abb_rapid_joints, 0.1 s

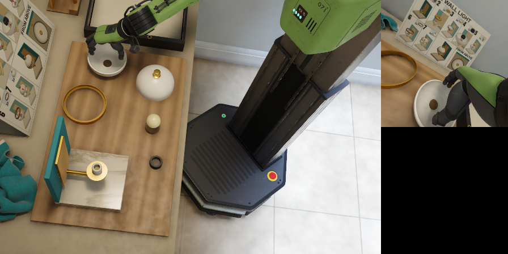R joints -8 31 96 -66 58, 423 -410 80, 0 0 -100, 67 -74 0, 77, tips 15 0 124, 24 93 125, 7 93 126, -10 40 66. Torso joints 883. Base. Camera 850 295 1357, -35 -24 -90, -79 59 15
MoveAbsJ [-7.9,30.9,96.4,-65.6,58.3], vmax, fine, tool0;
g_MoveTo 77.5;
Set_thumb [15.1,0.5,124.4];
Set_index [24.1,92.8,125.4];
Set_middle [6.7,93.1,125.5];
Set_ring [-10.1,40.1,65.7];
Set_torso [882.7];
Set_base [0.0,0.0,0.0];

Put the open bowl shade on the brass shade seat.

MoveAbsJ [-7.9,30.8,95.9,-64.9,57.7], vmax, fine, tool0;
g_MoveTo 77.6;
Set_thumb [15.2,0.3,124.4];
Set_index [24.1,92.5,125.4];
Set_middle [6.6,93.3,125.6];
Set_ring [-10.1,40.1,65.8];
Set_base [0.2,0.0,0.0];
